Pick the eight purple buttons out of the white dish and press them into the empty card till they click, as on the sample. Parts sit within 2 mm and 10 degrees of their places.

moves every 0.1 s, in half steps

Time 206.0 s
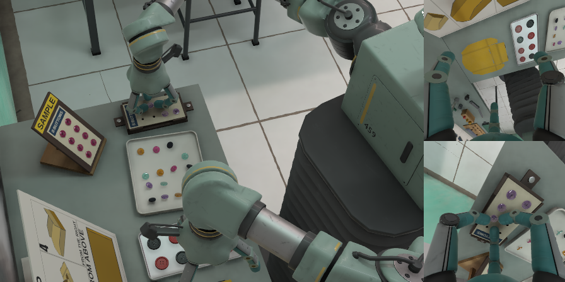C557 R477827488500600500532500405017t500483632i515508632m486508633e513767548 L509772367500600500451500587142t500582647i571459647m429459647e572718336

R506456424499472502500t500505500i496498500m504498500
R508458396500466500500
R508464376500460500500t500504500i496498500m504498500
R507470364500456500500t500504500i496498500m504497500
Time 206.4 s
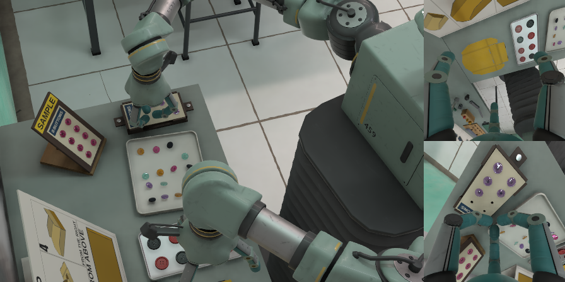C557 R478820473500600500550500413009t500488632i511507632m489506633e505767537 L509772367500600500451500587142t500582647i571459647m429459647e572718336

R509480360500456500500t500504500i496498500m504497500
R510486359499456502500t500504500i496498500m504497500
R511496371499458502500t500504500i496497500m505498500
R509502389499462502500t500504500i496497500m504498500
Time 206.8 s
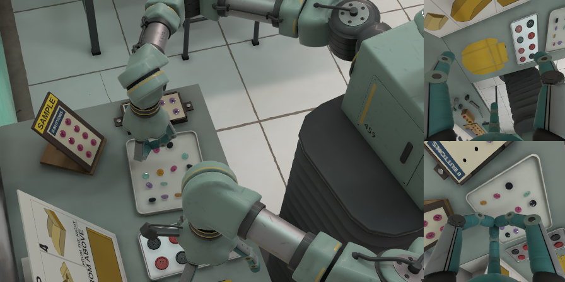C557 R479818450500600500570500428000t500492633i508505633m493504633e495768518 L509773367500600500451500587142t500582647i571459647m429459647e572718336

R508508415500468500500t500501499i498499499m502499498
R504512437500474500500t500504497i495497496m506496495
R504514459499478502500t500505497i494496495m507496495
R503512475499482502500t500505497
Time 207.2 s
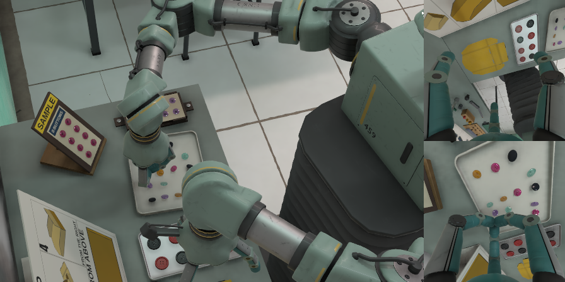C557 R479820438500600500581500441000t500493633i507504633m494504633e492769507 L509772367500600500451500587142t500582647i571459647m429459647e572718336

R504508488
R503506495500494500500
hold
hold
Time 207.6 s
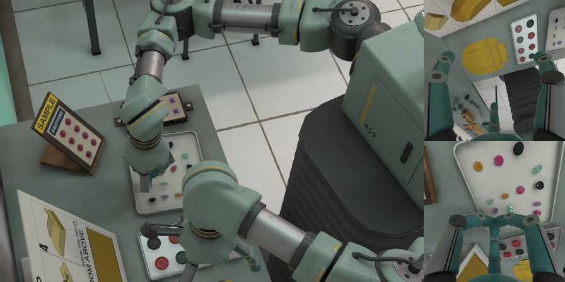C557 R479822436500600500584500445000t500493633i507504633m494504634e492769505 L509772367500600500451500587142t500582647i571459647m429459647e572718336

hold
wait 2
R503502499
R502512501
R500526500500498500500
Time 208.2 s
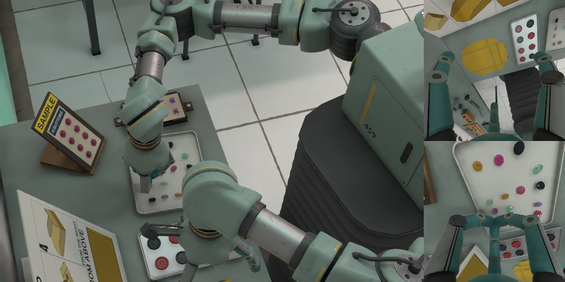C557 R479823436500600500584500445000t500493633i507504633m494504634e492770505 L509772367500600500451500587142t500582647i571459647m429459647e572718336

R500536500
R501534498
R501528498
R501516498
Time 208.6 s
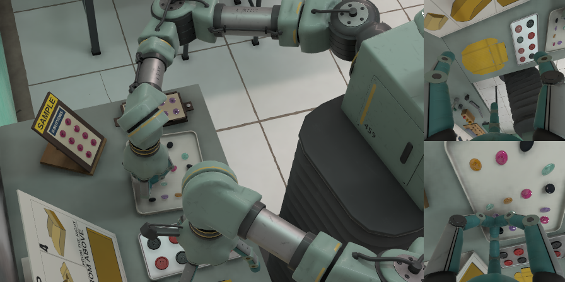C557 R479828436500600500584500446000t500493633i507504633m494504634e493773505 L509772367500600500451500587142t500582647i571459647m429459647e572718336

R503508499
hold
hold
R503494499
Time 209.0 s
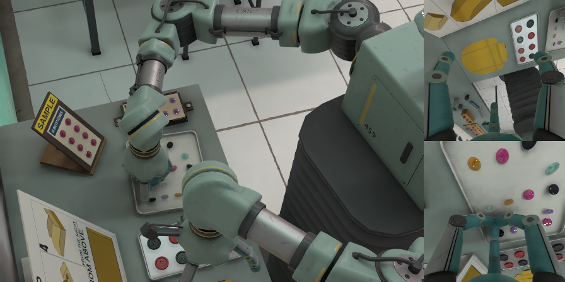C557 R479830436500600500584500446000t500493633i507504633m494504634e493774505 L509772367500600500451500587142t500582647i571459647m429459647e572718336

R503490499
R503488499t500500498i498499497m502498496
Rt500494499i504502498m495502498
Rt500489500i508505499m491505499
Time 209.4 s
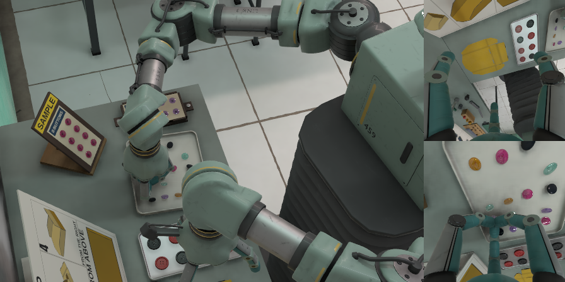C557 R479829436500600500584500446000t500492632i507504632m493504632e493773505 L509772367500600500451500587142t500582647i571459647m429459647e572718336

Rt500490501i508505500m491505500
R502496501i506504501
hold
hold
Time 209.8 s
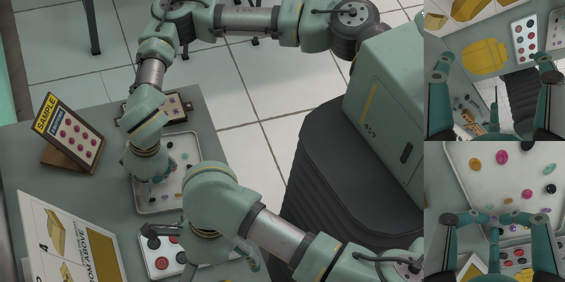C557 R479829436500600500584500446019t500482633i515509632m485508632e493773505 L509772367500600500451500587142t500582647i571459647m429459647e572718336

R503496499
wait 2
R501500498
R501506498
R499508497501500503500
R502508497
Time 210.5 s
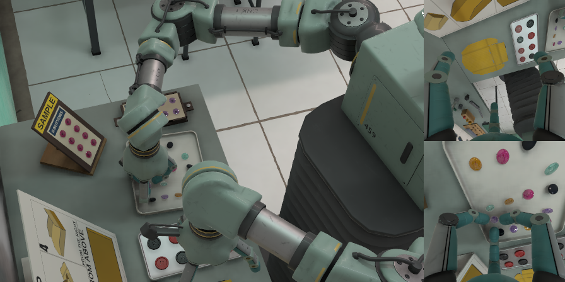C557 R478829436500600500584500446020t500482633i515509632m484509632e493774505 L509772367500600500451500587142t500582647i571459647m429459647e572718336

hold
R503502499
hold
Rt500505500i497498500m504498500
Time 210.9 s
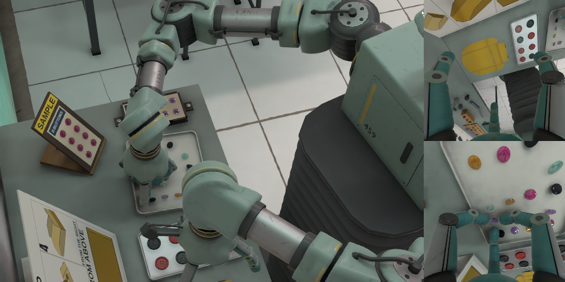C557 R478830436499600500584501446020t500482633i515509632m484509632e493774505 L509772367500600500451500587142t500582647i571459647m429459647e572718336

Rt500506500i496497500
Rm504498500
Rt500505500i496497500m504498500
Rt500504500i496498500m504498500
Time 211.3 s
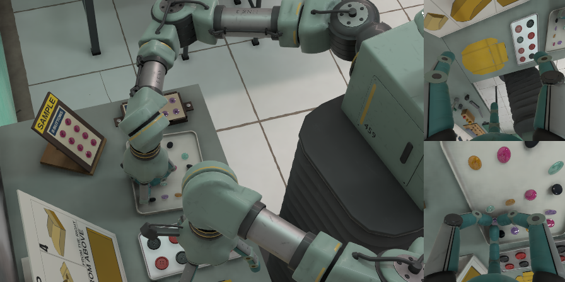C557 R478830436499600500584501446011t500488633i512507632m488507633e493774505 L509772367500600500451500587142t500582647i571459647m429459647e572718336

Rt500500499i499500499m501500499
Rt500502498i496498497m503498497
Rt500503497i495497496m505497496
Rt500502498i496497497m504498497
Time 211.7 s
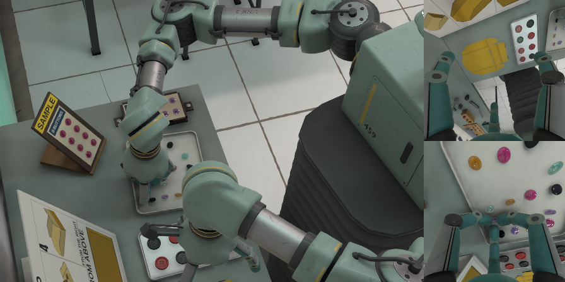C557 R478830436499600500584501446010t500488633i511507633m488507633e493774505 L509772367500600500451500587142t500582647i571459647m429459647e572718336

Ri497498498m503498498
hold
Rt500502499
hold
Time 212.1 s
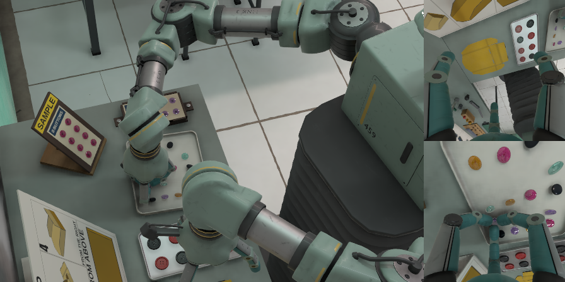C557 R478830436499600500584501446010t500488632i511507633m488507633e493774505 L509772367500600500451500587142t500582647i571459647m429459647e572718336

hold
R502488501500496500500
R503476507500494500500
R502460521500490500500
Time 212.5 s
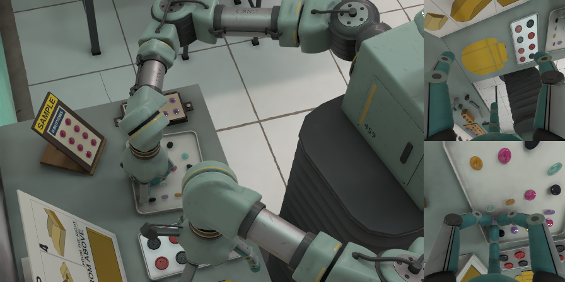C557 R478829436499600500585501448010t500488633i511507633m488506633e493774505 L509772367500600500451500587142t500582647i571459647m429459647e572718336

R504450539500488500500
R504446568500486500500
R505450591501482498500
R503460612501480498500
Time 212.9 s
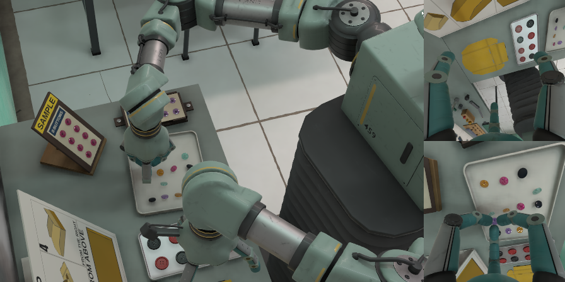C557 R479821446499600500589501454010t500488633i511507633m488506633e494768514 L509772367500600500451500587142t500582647i571459647m429459647e572718336

R505470620501478498500
R504482627500478500500
R504492624500478500500
R506504611501480498500
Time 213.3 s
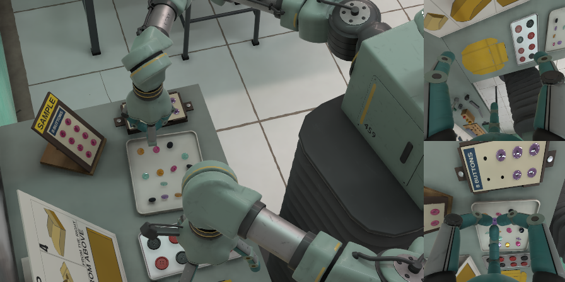C557 R479818466500600500594500466010t500488633i511507633m488506633e502764532 L509772367500600500451500587142t500582647i571459647m429459647e572718336

R505514591501482498500
R504520564501484498500
R504522544500486500500
R502520526500490500500
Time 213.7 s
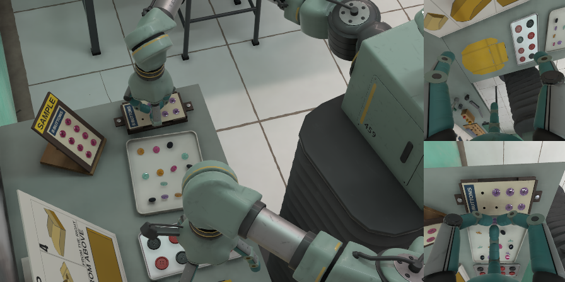C557 R479821478500600500597500475010t500488633i511507633m488506633e508763542 L509772367500600500451500587142t500582647i571459647m429459647e572718336

R503514514500492500500
R504508505
R503504502
hold
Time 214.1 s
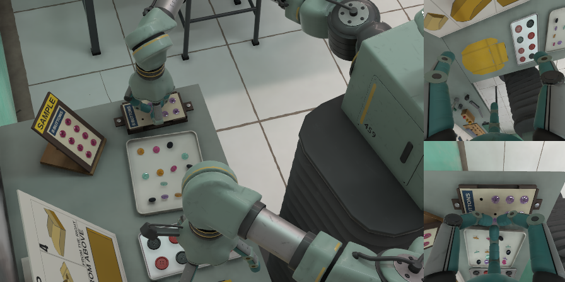C557 R479824480501600500598499479010t500488633i511507633m488506633e510764544 L509772367500600500451500587142t500582647i571459647m429459647e572718336

hold
hold
Ri497497497m503499498
hold
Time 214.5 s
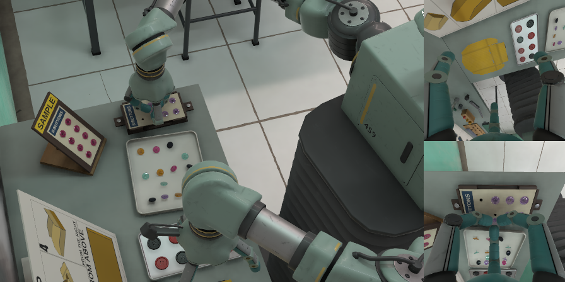C557 R479824481501600500598499479010t500488633i511507633m488506633e510764544 L509772367500600500451500587142t500582647i571459647m429459647e572718336

hold
R503500499
R503504499
R504508501
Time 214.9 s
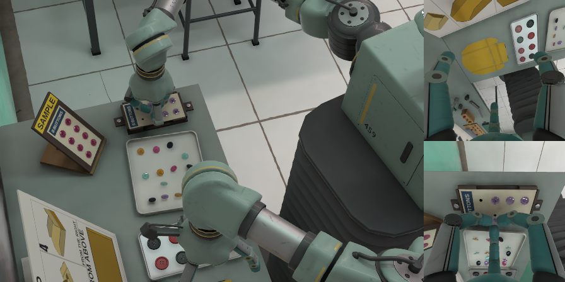C557 R479824481501600500598499478010t500488633i511506632m488506632e510764544 L509772367500600500451500587142t500582647i571459647m429459647e572718336

R504510501501500503500
R504510501m504499498
R503510499
R503508499
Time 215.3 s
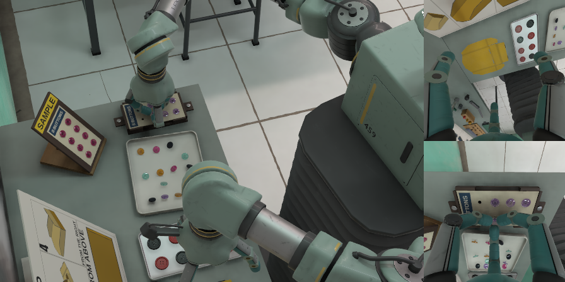C557 R479827481500600500598501478010t500488633i512506632m489506632e510764544 L509772367500600500451500587142t500582647i571459647m429459647e572718336

R503508499
R503506499
R503506499i496497497
R503504499t500503498
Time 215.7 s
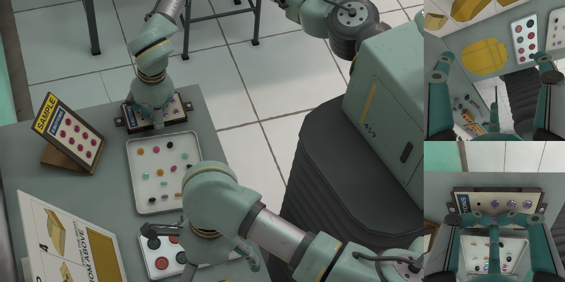C557 R479828481499600500598501478010t500488633i512506632m489506632e510765544 L509772367500600500451500587142t500582647i571459647m429459647e572718336

R503504499
R503504499
R503504499
R503506499
R503498499m504498498
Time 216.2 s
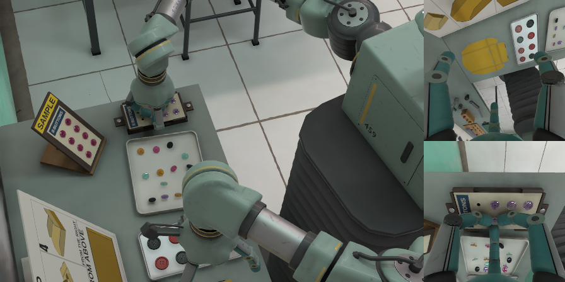C557 R479829481499600500598501478010t500488632i512507632m489507632e510765544 L509772367500600500451500587142t500582647i571459647m429459647e572718336

hold
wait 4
Rt500502499m503498498
R503496499t500501499i499499499m501499499
Rt500499500i501500500m499500500
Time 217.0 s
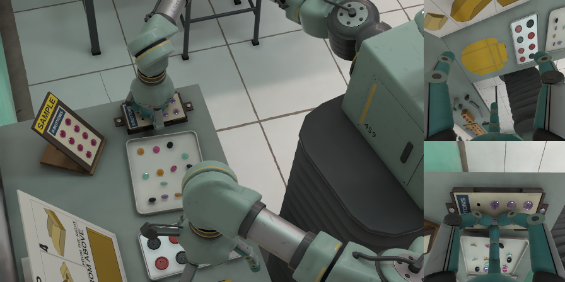C557 R479829481499600500598501478010t500488632i512506632m489507632e510765544 L509772367500600500451500587142t500582647i571459647m429459647e572718336

Rt500498500i502501500m498501500
Rt500496500i503502500m497502500
hold
hold
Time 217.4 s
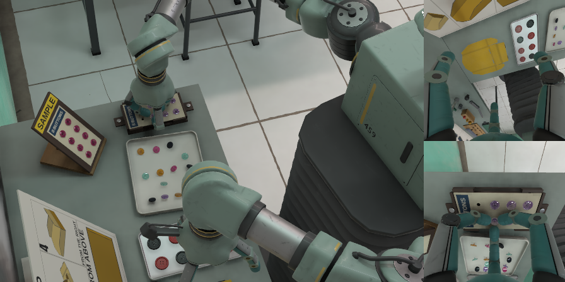C557 R479828481500600500598501478016t500484632i514508632m486508632e510765544 L509772367500600500451500587142t500582647i571459647m429459647e572718336

Rt500499500
hold
R502488497500498500500
R506478492500496500500
R513466477500492500500
